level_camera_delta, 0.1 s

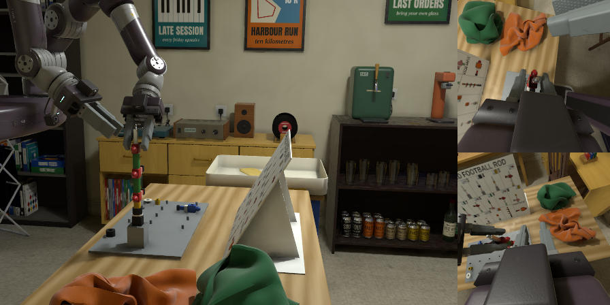R -249 150 981, 77 61 -17, -22 0 -98, 26. L -218 199 1075, -8 77 -64, -99 0 11, 33. Base. Camera 466, 0 20 98, 100 -2 0

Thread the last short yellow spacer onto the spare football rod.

R500500500500500500500 L502496513500500500500 B500500500
